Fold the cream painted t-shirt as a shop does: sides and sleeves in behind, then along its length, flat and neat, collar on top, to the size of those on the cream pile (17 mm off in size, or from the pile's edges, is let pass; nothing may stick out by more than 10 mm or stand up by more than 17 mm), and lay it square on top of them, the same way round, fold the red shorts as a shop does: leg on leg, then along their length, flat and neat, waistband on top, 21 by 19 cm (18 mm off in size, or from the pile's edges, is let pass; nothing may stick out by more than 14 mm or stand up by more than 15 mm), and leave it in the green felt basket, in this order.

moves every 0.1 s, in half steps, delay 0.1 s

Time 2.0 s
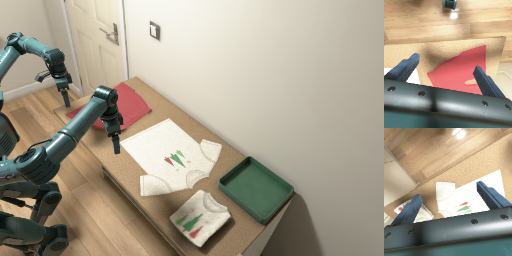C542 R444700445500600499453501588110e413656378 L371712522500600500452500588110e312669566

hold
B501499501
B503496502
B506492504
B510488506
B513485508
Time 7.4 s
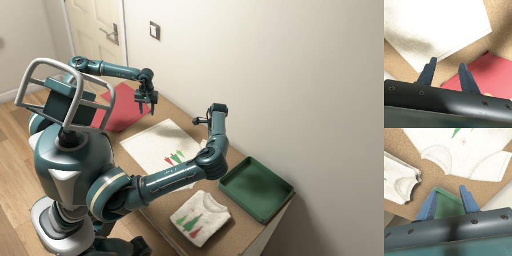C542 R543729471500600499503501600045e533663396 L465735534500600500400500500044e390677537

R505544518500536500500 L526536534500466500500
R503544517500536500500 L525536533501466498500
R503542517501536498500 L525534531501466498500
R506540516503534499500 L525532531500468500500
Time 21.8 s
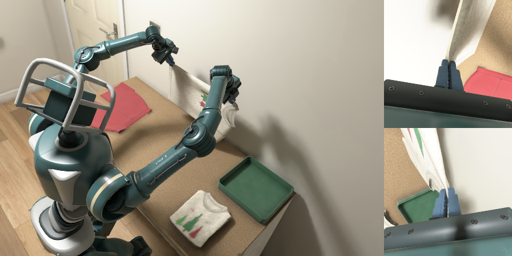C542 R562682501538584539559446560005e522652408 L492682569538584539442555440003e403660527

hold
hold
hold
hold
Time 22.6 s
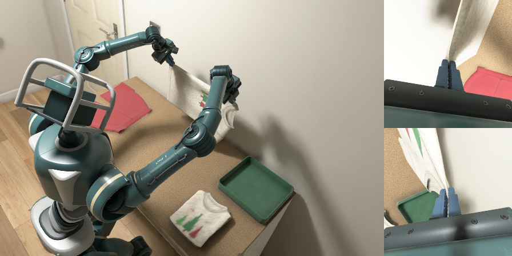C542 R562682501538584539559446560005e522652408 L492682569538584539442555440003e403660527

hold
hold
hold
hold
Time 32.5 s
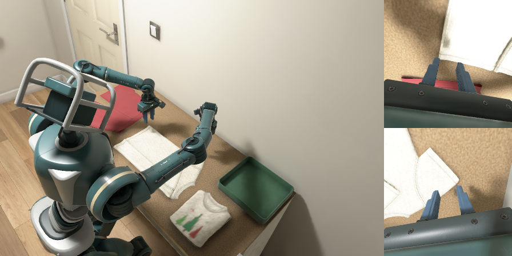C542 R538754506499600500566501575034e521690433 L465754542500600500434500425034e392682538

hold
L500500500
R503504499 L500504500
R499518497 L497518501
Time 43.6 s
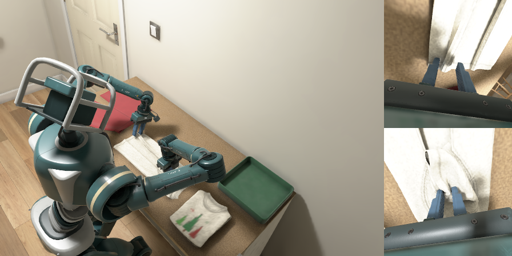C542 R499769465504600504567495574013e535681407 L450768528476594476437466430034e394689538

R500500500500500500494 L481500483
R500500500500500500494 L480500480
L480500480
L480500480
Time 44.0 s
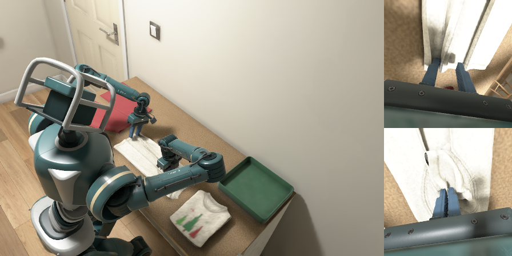C542 R499769465504600504567495574004e535681407 L447768524476594476437466430034e391688539

L482502481
L483502484
L487500485
L493500492
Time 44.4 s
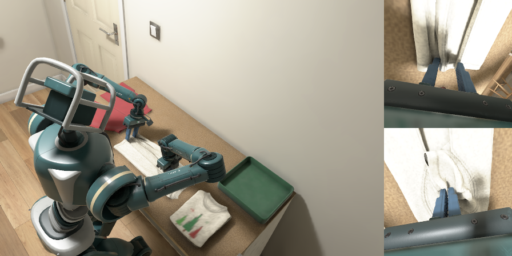C542 R499769465504600504567495574004e535681407 L443768520476594476437466430034e387688539

hold
hold
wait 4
L503500503500500500466
L506502505e507494499
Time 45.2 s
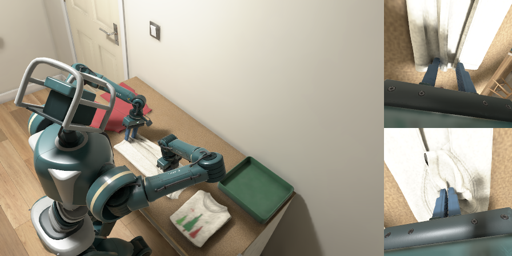C542 R499769465504600504567495574004e535681407 L442768519476594476437466430034e386688539

L508502506
L506502507
L503502503
hold
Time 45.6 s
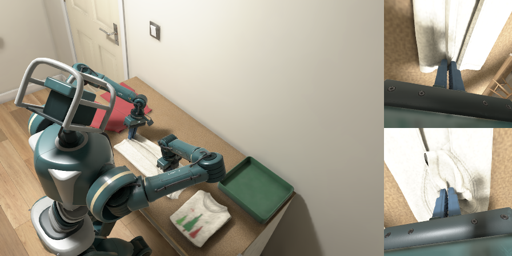C542 R499769465504600504567495574004e535681407 L444769521476594476437466430003e388688539

hold
L500500500
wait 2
R498492499503500497500 L505494504501500498500
R495486496504500495500 L510486511504500495500
R493482492505500494500 L513480515508500493500
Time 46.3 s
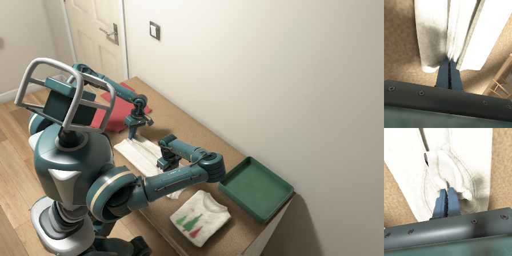C542 R499768465504600505567494574004e535680406 L444768521477594476437467430002e388687539

R493482490507500494500 L517480516509500491500
R492484490508500493500 L520482520512500488500
R489488486509500491500e498480495 L521484521516500485500
R486492483509500491500e496482498 L522486523519500482500
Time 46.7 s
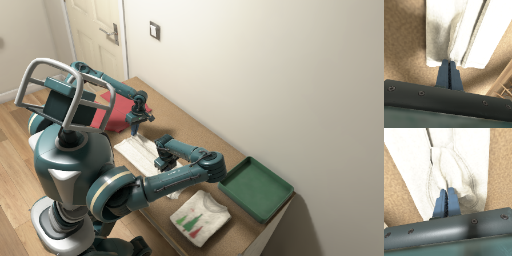C542 R497764463509599510567487573004e535677405 L448764524483597483435476428002e387685539

R486492483509500491500 L522490523520500480500
R487496481508500493500 L521492521517500481500
R488498483505500494500 L519494517513500486500
R493498490 L510496511509500491500
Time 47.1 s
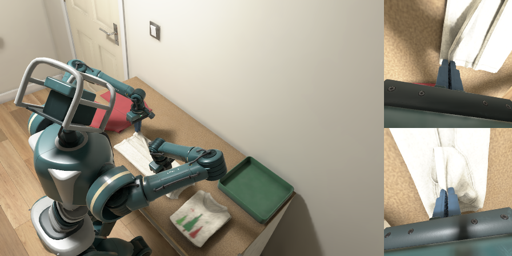C542 R494762458516597517565477572004e535674404 L453762530498600497433497426002e384683538

hold
L500500500
hold
hold
hold
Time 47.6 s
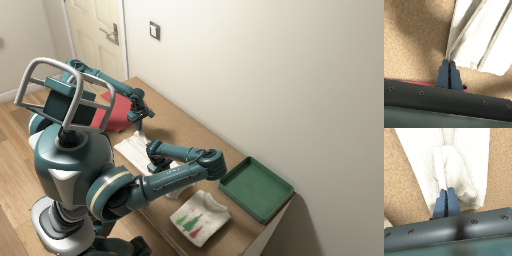C542 R493762458517597517565476572004e535674404 L454761531501600500433500426002e383682538

R507494508 L506502505499500502500
R516488514499500502500 L510502511
R520484518 L514502513499500502500
R520484520499500502500 L516502514499500502500
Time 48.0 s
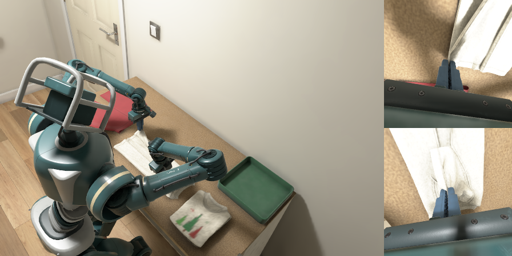C542 R496761460516597517565477572004e535674403 L455762532499600500433499426002e384683538

R521482522498500504500 L514504513497500501500
R524480524497500503500 L513504515497500501500
R529478528 L515506516499500502500
R532476532e496488498 L515508516
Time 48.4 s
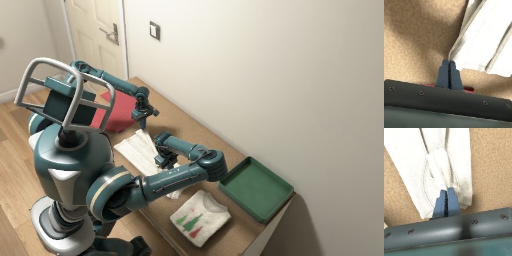C542 R501757465515598515566479572004e535673402 L458762535498600498433497426002e388684538

R533474533e496488500 L513510515
R530476531e497492501 L512510512
R522482523503500499500e497494501 L509508509504500495500
R509494509503500497500 L503504503509500491500e491492500
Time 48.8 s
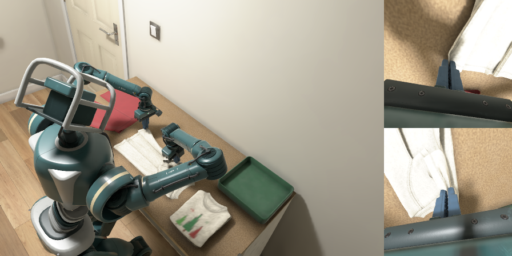C542 R507751472515598515566479572004e534671402 L461765538498600498433497426002e391685538

R494506493505500494500 L492496494515500487500
R482516481508500493500 L483490484519500482500
R477522474508500493500 L479490479520500480500
R477524474507500494500 L477490479518500480500
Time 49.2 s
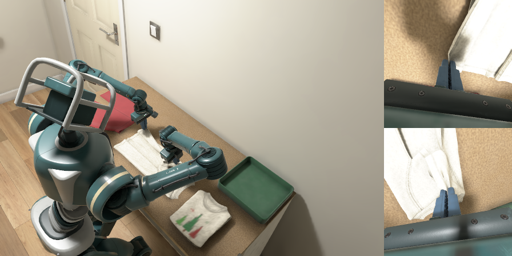C542 R506753470519596520565473571004e534670402 L459764536509599510433514427002e386683538

R479524478505500494500 L479496479518500480500
R484524482505500494500 L483500484519500482500
R485526484507500494500 L485506484519500482500
R488528488507500494500 L486510487516500483500
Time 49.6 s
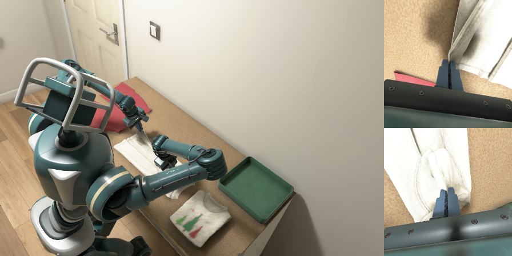C542 R501758465523594524563467570003e534672402 L455763532523594524437534430002e376683538

R488528488505500494500 L486514487516500483500
R490528489504500495500 L489516491516500485500
R493526490504500495500 L492518490515500487500
R494522493504500495500 L493514490512500488500
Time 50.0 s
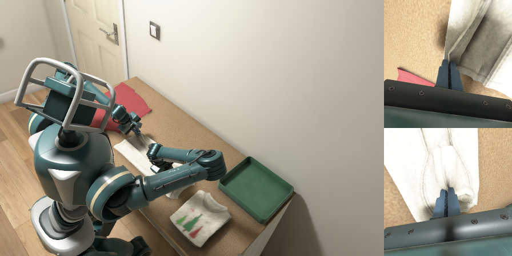C542 R499764462527592528562461568003e535676405 L452766529534587535442549435002e372687538

R495514496 L494508495
hold
hold
hold
L502500501501500498500
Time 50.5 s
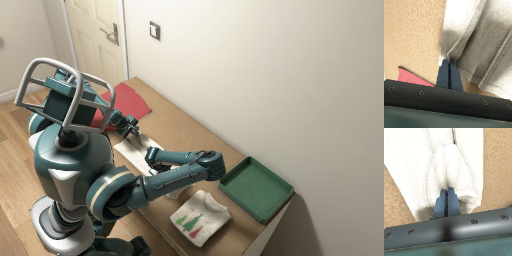C542 R498767462528591529561459568003e535679407 L451767528538584539444554437002e370690538

R500500500500500500512 L502500501501500498513
hold
hold
hold
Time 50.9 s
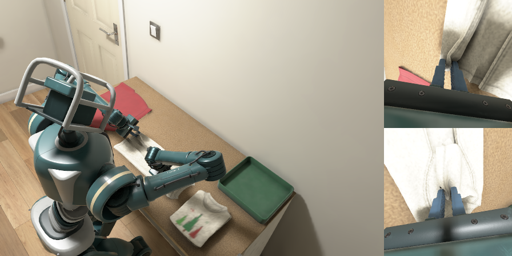C542 R498767462528591529561459568015e535679407 L452767528538584539444555437015e370690538

hold
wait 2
R499494497497500501518 L495498496499500502518
R495490496497500503500 L493494492
R493486492496500505500e495482498 L492488490
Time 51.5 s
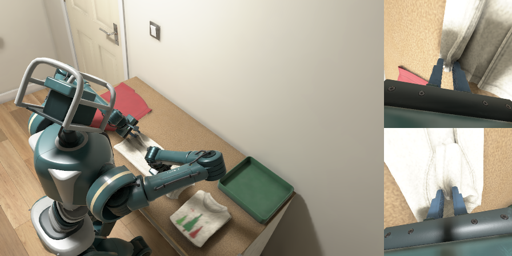C542 R498766461528592528561460568022e535678406 L451767528538584539444554437024e370690538

R490484489495500506500 L488486488497500503500
R488478488491500509500 L482480485492500507500
R486476487488500512500 L479476484488500512500
R486472487484500515500 L477472483484500517500
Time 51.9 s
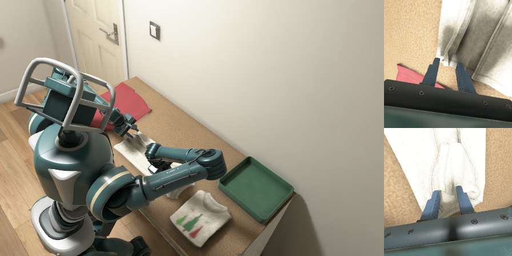C542 R496762459522595523564468570033e535674404 L448763525535587535442549435033e368688538

R487468485481500518500 L473468481482502520500
R489466491484500517500 L473464481481508522500
R492466494484500515500 L474462484480514524500
R494466495484500515500 L476462489482518525500
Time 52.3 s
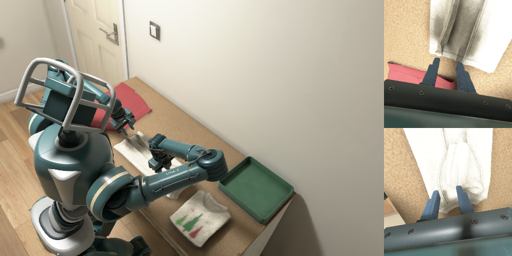C542 R493755456511599511566484573033e534670400 L442756521522595522433531432033e364683536

R495466496487500514500 L475464491483520523500
R497470497491500511500 L477468492484518521500
R499476497491500509500 L483472494487514518500
R499486497493500506500 L490482498493510510500
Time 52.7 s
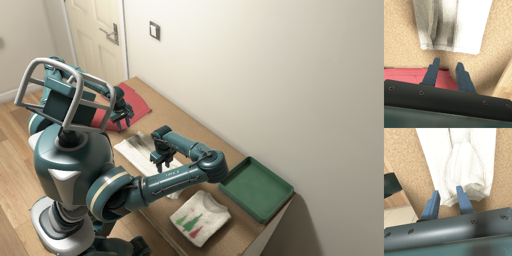C542 R492747455501600501567499574033e535669397 L437748519506600506420509441033e363679535

R500496500
hold
R500500500
hold
hold
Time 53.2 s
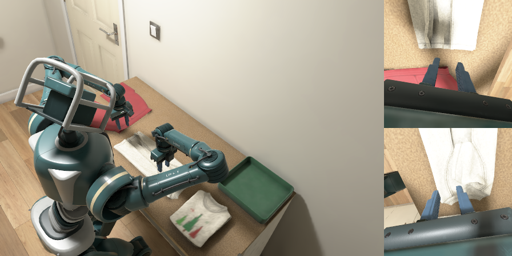C542 R492747455500600500567500574033e535668398 L436747519505600505419507442033e362678535

B500501504
B499503516
L500500500 B499505533
B498507548
B498509559
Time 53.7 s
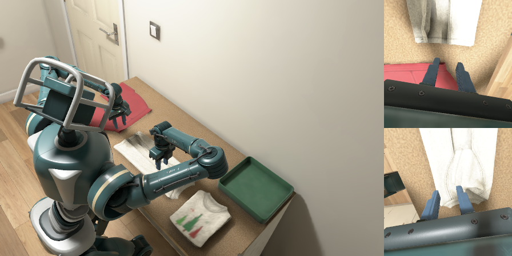C542 R489747460500600500564500577033e534668404 L430747520505600506422507438033e356678533

B498510565
B498511565
B498510561
B498508552
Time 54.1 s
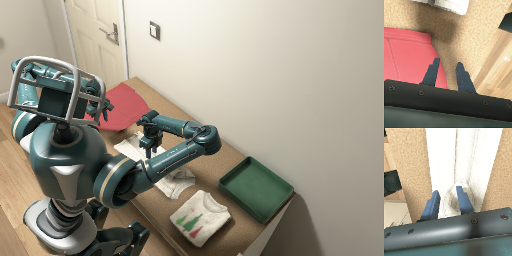C542 R475747475500600500548500588033e530668429 L406747524504600506435507424033e330678522

B499506538
B499503521
hold
hold
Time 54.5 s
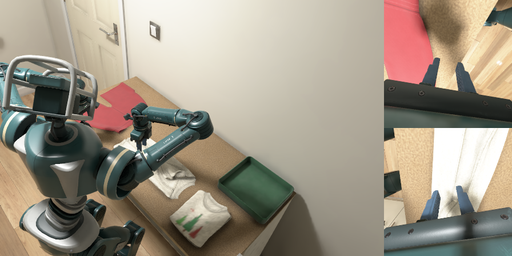C542 R464747484500600500537500593033e524668445 L390747523503600507445507417033e315678513

hold
hold
hold
hold
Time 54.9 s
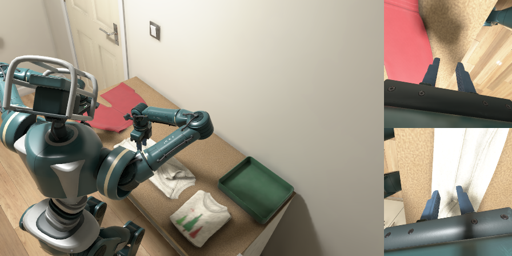C542 R465747484500600500537500593033e525668444 L390747523503600507444507417033e315678513

R504500506500508500500 L506500496500494500500
R509500513499518502500 L512500492500488500500
R512500517499522502500 L518500490500486500500
R512500517499524502500 L519502491500484500500
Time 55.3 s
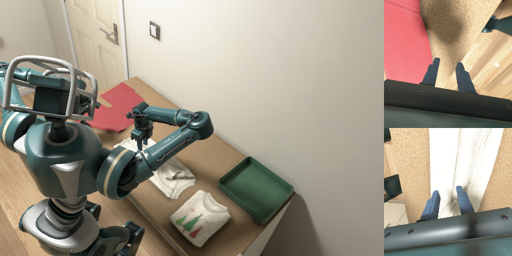C542 R466747486499600499547501588033e525669444 L392747522503600507451507413033e318677514

R511502518499524502500 L519502491500482500500
R511502520499526502500 L519502491499482497500
R510502522499528502500 L520502489499482497500
R509502524499530502500 L521502488500480500500
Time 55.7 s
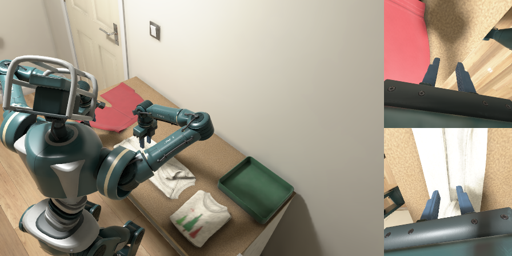C542 R468747490498600499561502579033e525670444 L396747520503600507461508408033e321677516

R511502525499532502500 L523502488500478500500
R508502526499532502500 L525502489500478500500
R505502527499532502500 L525502489500478500500
R505504528499534502500e494496508 L523504488498476499500
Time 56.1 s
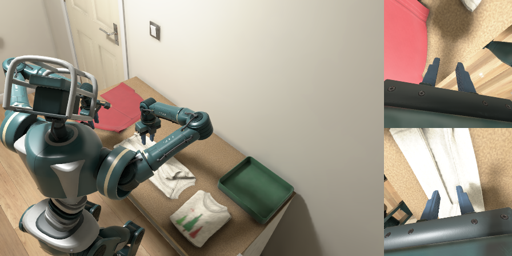C542 R470748495496600499578504562033e525670446 L401748518501600508477508403033e327675519

R502504529498536504500e490496513 L525504489499476497500
R500504529498536504500 L525504489501476498500
R498504528499536502500 L525504489500474500500
R494504528499536502500 L525506489500474500500e536490508
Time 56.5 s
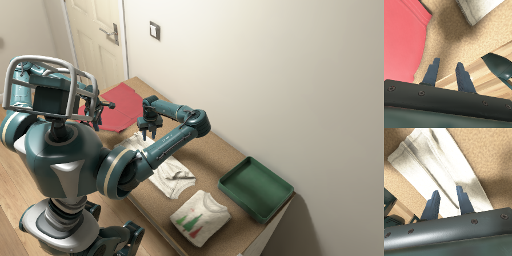C542 R471749501494600499592506538033e523670449 L407749515500600508496508400033e334674521

R489504528499538502500 L526506490501474498500e534490507
R488506527498538504500 L526504490502474496500e532496506
R486508526497536503500 L525506489502474496500e528498506
R483508527497534503500 L524508491502474496500e531498505
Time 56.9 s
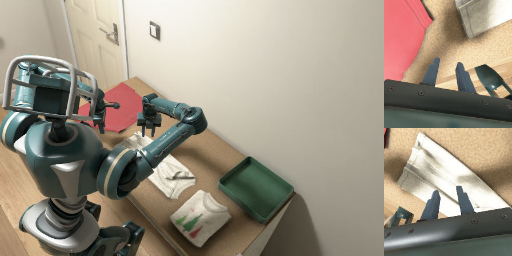C542 R468750508492600499599508511033e519671453 L412750513500600508516508402033e342672523

R482508529497534503500 L526510492502474495500
R481510531497534503500 L526510492504474495500
R481512531495532502500 L523512493503476497500
R481512531495532502500 L521512492502476496500
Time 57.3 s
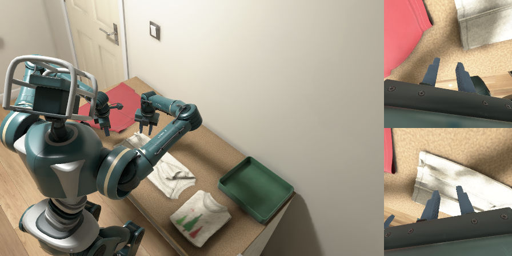C542 R464752514490599499598510484033e515672458 L418752512501599511535510407033e348672524

R481510531497532503500 L520512494502476495500
R480512530497530503500 L520512494504478495500
R480514530497528503500 L520512494503478497500
R481512531497528503500 L520512496502480496500
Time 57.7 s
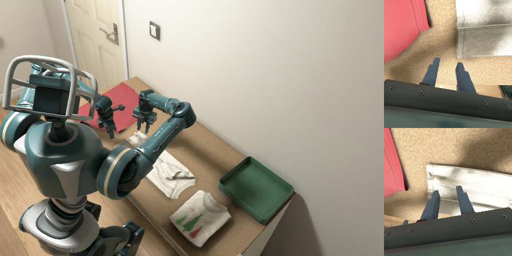C542 R460755521488599498592511462033e509675464 L422755510502599514552511415033e354673525

R481512531497528503500 L518512495502480496500
R479512528497526501500 L516512494502480496500
R480510526499522502500 L515512496503482497500
R482510525499522502500 L514510498503484497500
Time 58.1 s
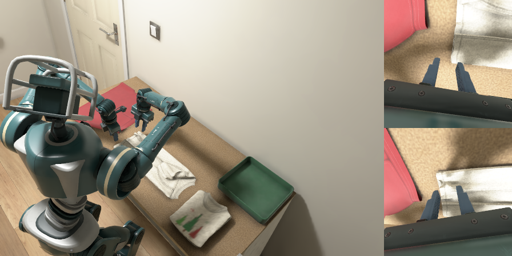C542 R455757527486599498582511444033e503677469 L426757509502599515564510424033e360675526

R483510523497520501500 L512510497501486498500
R484510521497518501500 L511510496501486498500
R490506513499512502500 L507506499501492498500
hold
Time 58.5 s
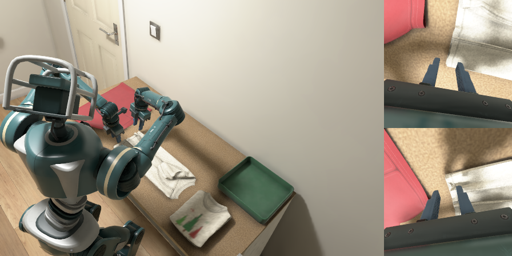C542 R452759532484599498572510432033e498680472 L429759509502598517572510432033e365676526

hold
hold
R501510498494498493500 L501508498494500493500e488504501
R502522496488498488500 L504518495488500488500
R500528496483500484500 L504526495483500484500
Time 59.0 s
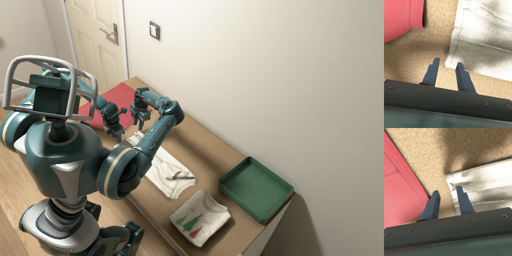C542 R452760532486599497573508432033e497681473 L429760508504599516573508432033e363676526

R502530495482500481500 L504528495482500481500
R502530495483500484500 L504526495483500484500
R502526496488500488500 L503526497488500488500
R502524496493500492500 L503524499494500493500
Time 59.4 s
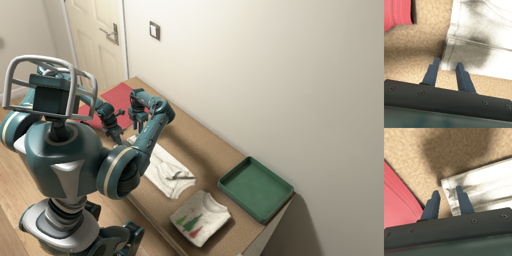C542 R452766531498599485573491432033e487685478 L430766507516599503572490432033e356683528

R500522500 L500522500
R500520500 L501518498
R500514500 L501514498
R500508500 L500508500498500499497
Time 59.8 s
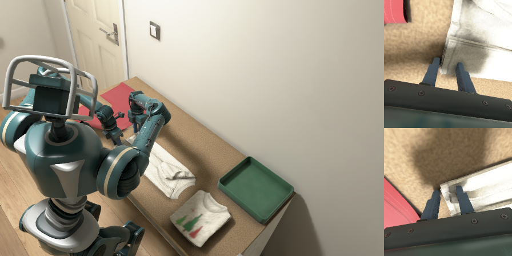C542 R452771530502598481572486432033e484689479 L430771507519598501572486432033e355687528

L500508500498500499500
hold
hold
hold
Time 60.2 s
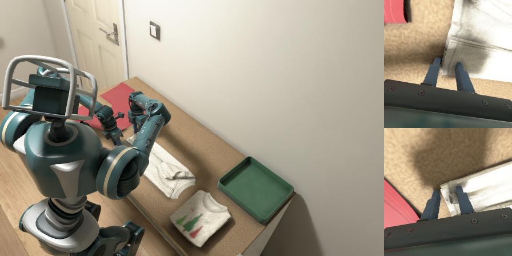C542 R452772530502598482572486432033e484689479 L430771507519598501572487432031e354687528

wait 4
R503506497500500500467 L505506494498500499469
R508506493 L509506491
R512504488 L512506488
R512502488 L512504488
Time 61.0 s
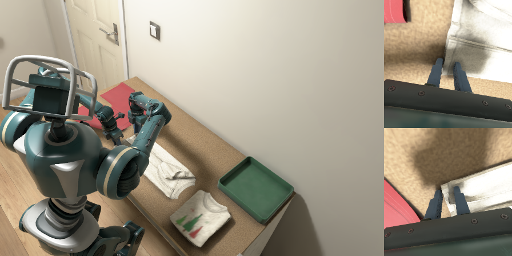C542 R453772530502598482572487432020e485689479 L431771507519598501572487432019e355687528

hold
R503504499 L501504498
hold
hold
